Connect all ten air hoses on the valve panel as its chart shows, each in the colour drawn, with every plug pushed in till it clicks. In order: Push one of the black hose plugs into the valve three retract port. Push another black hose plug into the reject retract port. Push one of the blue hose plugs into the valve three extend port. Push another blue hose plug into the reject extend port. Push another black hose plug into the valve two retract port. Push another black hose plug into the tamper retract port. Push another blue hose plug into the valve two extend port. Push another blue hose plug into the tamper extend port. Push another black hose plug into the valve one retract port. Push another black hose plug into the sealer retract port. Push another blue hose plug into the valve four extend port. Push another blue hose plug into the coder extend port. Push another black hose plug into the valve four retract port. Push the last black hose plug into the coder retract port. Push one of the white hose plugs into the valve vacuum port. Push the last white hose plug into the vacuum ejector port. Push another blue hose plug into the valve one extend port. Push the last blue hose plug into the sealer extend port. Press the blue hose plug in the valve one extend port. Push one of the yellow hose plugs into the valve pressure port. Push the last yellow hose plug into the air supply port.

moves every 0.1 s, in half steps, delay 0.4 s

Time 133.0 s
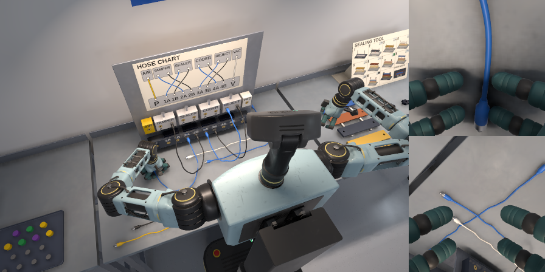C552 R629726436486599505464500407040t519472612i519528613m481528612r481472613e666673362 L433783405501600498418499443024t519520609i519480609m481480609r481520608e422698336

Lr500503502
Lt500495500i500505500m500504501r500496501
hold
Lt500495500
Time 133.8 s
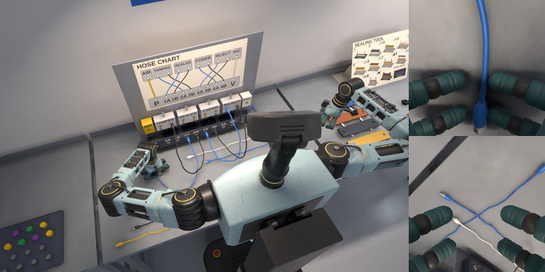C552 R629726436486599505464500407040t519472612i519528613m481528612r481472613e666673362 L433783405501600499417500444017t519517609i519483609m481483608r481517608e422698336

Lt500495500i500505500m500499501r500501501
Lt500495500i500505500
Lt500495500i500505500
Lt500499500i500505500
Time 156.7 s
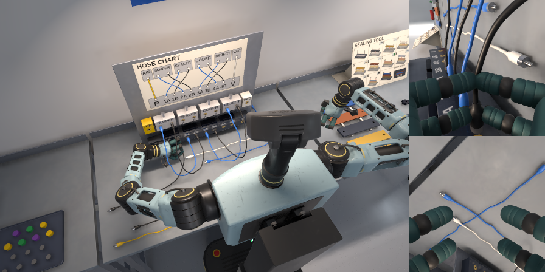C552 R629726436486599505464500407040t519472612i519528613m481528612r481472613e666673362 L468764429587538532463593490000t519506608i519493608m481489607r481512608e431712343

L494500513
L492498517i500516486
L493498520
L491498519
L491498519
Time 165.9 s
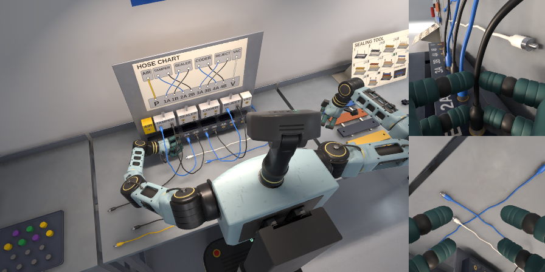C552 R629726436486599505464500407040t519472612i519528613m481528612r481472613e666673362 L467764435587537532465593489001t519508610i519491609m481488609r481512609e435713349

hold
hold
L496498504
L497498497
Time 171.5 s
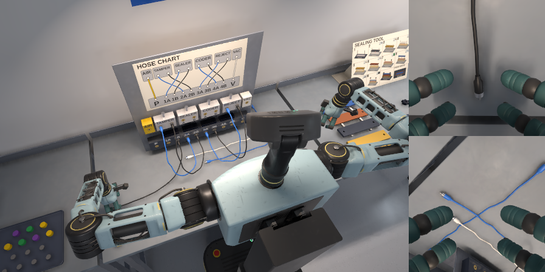C552 R629726436486599505464500407040t519472612i519528613m481528612r481472613e666673362 L395768362502600501532500405040t519528612i519472613m481472613r481528612e419674300

L497560497t500496499i500504499m500504499r500496499
L499552499500492500500t500495499i500504499m500504499r500495499
L500542497t500495500i500505500m500504500r500495500
L501534499t500495500i500505500m500505500r500495500
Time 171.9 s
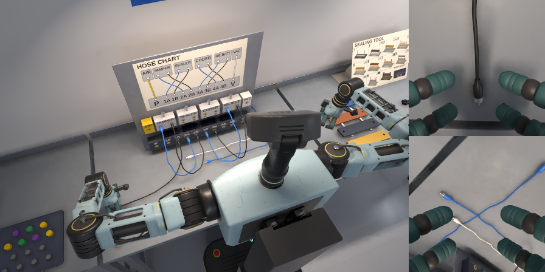C552 R629726436486599505464500407040t519472612i519528613m481528612r481472613e666673362 L394771362502600501534500406036t519526610i519474611m481474611r481526611e419677301

L501524499t500495500i500505500m500505500r500495500
Lt500495500i500505500m500505500r500495500
Lt500495500i500505500m500505500r500495500
Lt500495500i500505500m500504501r500496501
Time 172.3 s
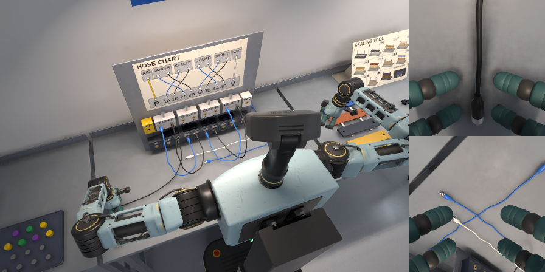C552 R629726436486599505464500407040t519472612i519528613m481528612r481472613e666673362 L394781362502600501540500408026t519520609i519478609m481478609r481521609e419683303

Lt500495500i500505500m500504501r500496501
Lt500495500i500504500m500502501r500501501
Lt500495500i500505500m500499501
Lt500495501i500505501
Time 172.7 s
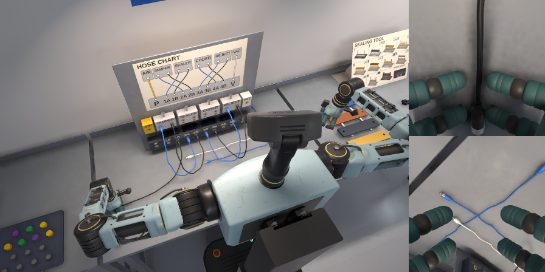C552 R629726436486599505464500407040t519472612i519528613m481528612r481472613e666673362 L394783362502600501540500408014t519514609i519484609m481484608r481515608e419685304

Lt500495500m500498501
Lt500500499i500501500m500500501r500500501
Lt500497497i500506496m500506497r500494497
Lt500493494i500511492m500512493r500489493
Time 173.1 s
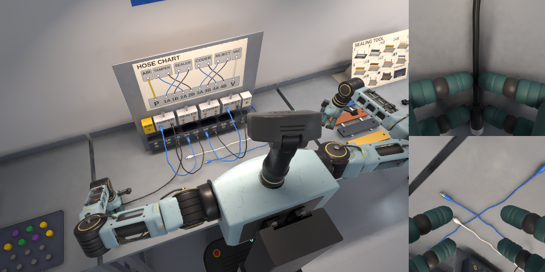C552 R629726436486599505464500407040t519472612i519528613m481528612r481472613e666673362 L394783362501600501540500408002t519508609i519489609m481486608r481513608e419685304

Lt500491493i500513490m500513491r500487491
hold
hold
hold
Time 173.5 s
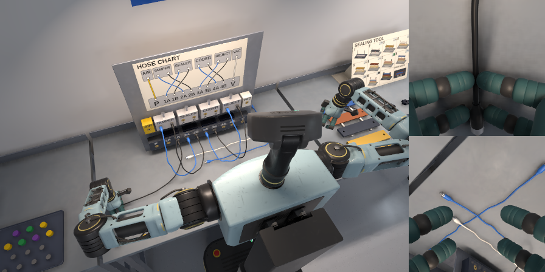C552 R629726436486599505464500407040t519472612i519528613m481528612r481472613e666673362 L394783362502600501540500408001t519507609i519490609m481486608r481513608e419685304

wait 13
L500482497
L501458499
L503422500500504500500
L506392503500508500500
L512364505500516500500
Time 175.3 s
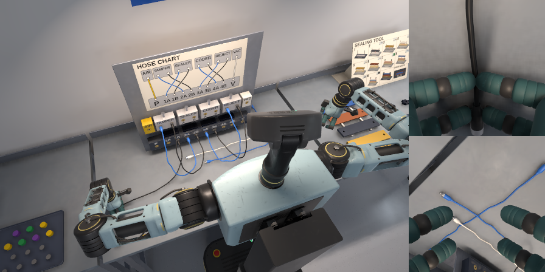C552 R629726436486599505464500407040t519472612i519528613m481528612r481472613e666673362 L394784362502600501540500408000t519506608i519491608m481488607r481512607e419685304

L517346508500522500500
L526336513500530500500
L539336516499536499500
L566352525500544497500
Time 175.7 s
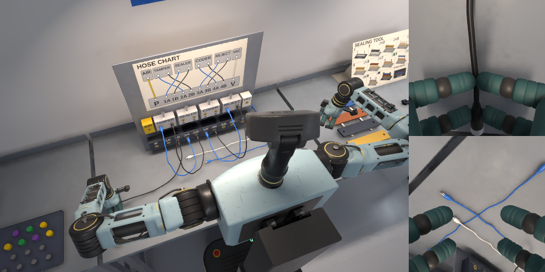C552 R628726436486599505464500407040t519472612i519528613m481528612r481472613e666673362 L394774362502600501538500408000t519506608i519491608m481488607r481512607e419678302

L597376533498552496500
L627414542500558497500
L647448549499562499500
L658474551499564499500
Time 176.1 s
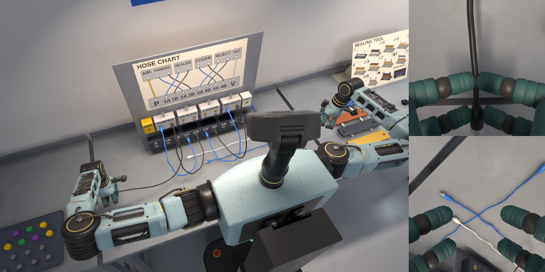C552 R629726436486599505464500407040t519472612i519528613m481528612r481472613e666673362 L397750364501600501525501403000t519506608i519491608m481488607r481512607e421664297

L664486554499564499500
L664492554500562497500
L664492554500562497500e489692608
L663492555500560497500e507670636
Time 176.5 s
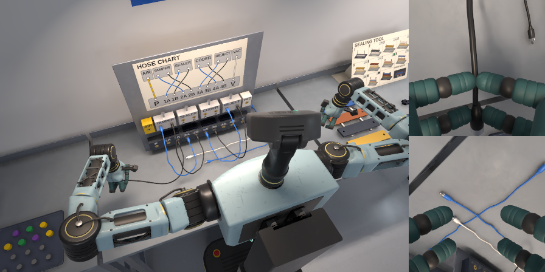C552 R629726436486599505464500407040t519472612i519528613m481528612r481472613e666673362 L415734370501600500496500400000t519506608i519492608m481488607r481512607e422661296

L664490557501562499500e521620653
L669490558501562499500e527564661
L669490558501564499500e533520664
L665490559500562500500e541488666
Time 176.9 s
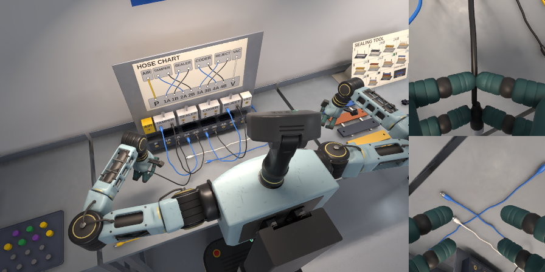C552 R629726436486599505464500407040t519472612i519528613m481528612r481472613e666673362 L440732379502600499462500407000t519506608i519492608m481488607r481512607e418683307

L656490566500562500500e551460664
L633488588501560499500e560436654
L605486613501558499500e568430637
L560486637501550499500e571442612
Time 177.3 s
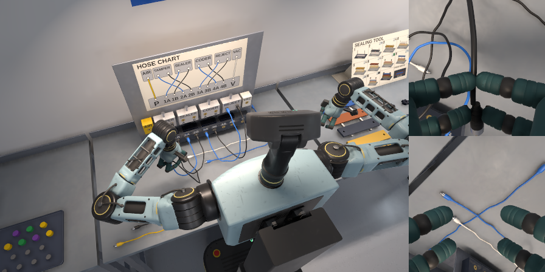C552 R629726436486599505464500407040t519472612i519528613m481528612r481472613e666673362 L466731389502600498434500425000t519506608i519492608m481488607r481512607e421698331

L522488649501540499500e568458588
L493500642503526497500
L478510626503516497500
L475520599
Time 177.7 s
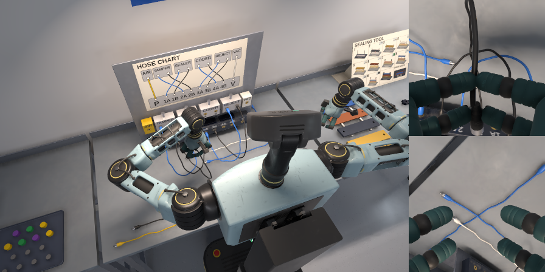C552 R629726436486599505464500407040t519472612i519528613m481528612r481472613e666673362 L489729402501600497413499451000t519506608i519492608m481488608r481512607e430691357

L476520575
L483516546
hold
hold
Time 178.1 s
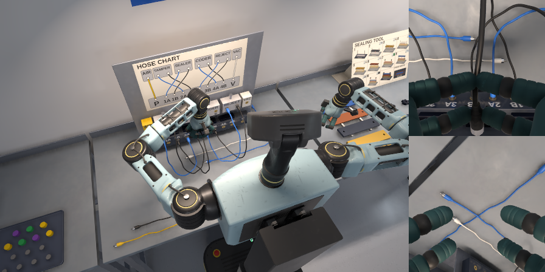C552 R629726436486599505464500407040t519472612i519528613m481528612r481472613e666673362 L492728423500600495406499467000t519506608i519492608m481488608r481512607e441686370

hold
L497500497503500500500
hold
hold
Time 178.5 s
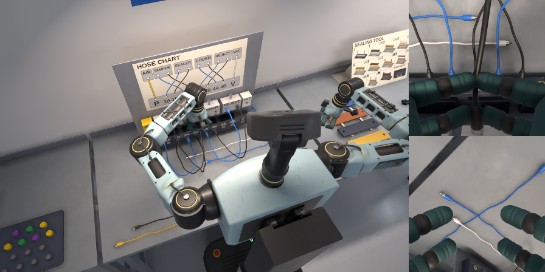C552 R629726436486599505464500407040t519472612i519528613m481528612r481472613e666673362 L488731435501600496405499469000t519506608i519492608m481488608r481512607e445686374

hold
L499498501
L497496506
L495496512
